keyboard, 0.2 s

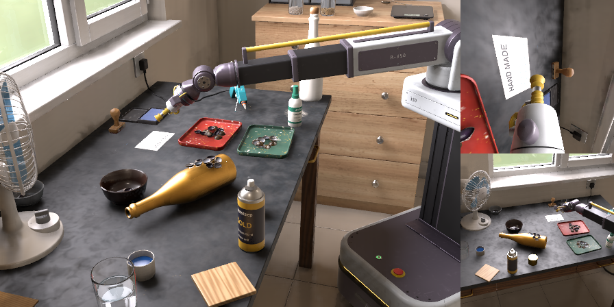R -243 643 1505, -77 63 -5, -63 -77 4, 40. Camera 716, -1 46 89, 100 3 0

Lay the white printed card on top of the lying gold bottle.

> a3 f5 s1 i1 l3
